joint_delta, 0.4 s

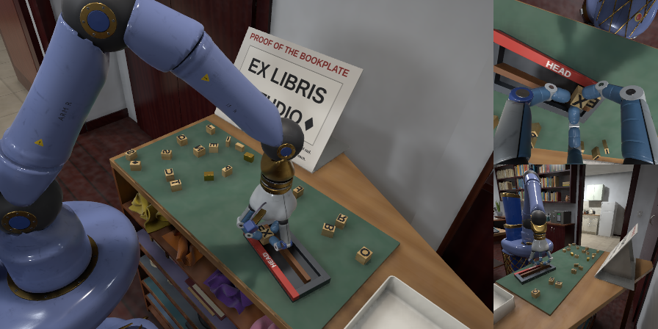R joints 22 26 -9 110 5 45 -113, 431 -204 41, -2 1 -100, 18 98 0, 24, tips 0 -18 130, 20 8 132, -19 8 132. Torso joints 453. Base. Camera 55 -555 642, 51 59 -62, 77 -64 4

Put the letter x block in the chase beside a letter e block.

R500503502509501488500485t500500500i492499496m508499496 B500500500
